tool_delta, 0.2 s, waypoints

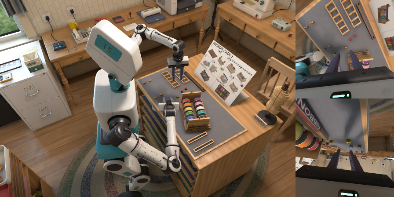R 73 1128 986, 0 51 86, -100 1 0, 37. L 143 1018 1077, 1 100 0, 100 -1 8, 40. Base. Camera 1212, -4 75 66, 100 6 0

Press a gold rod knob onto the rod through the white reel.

R499507529504499503500 L500499499501500500500 B500500500
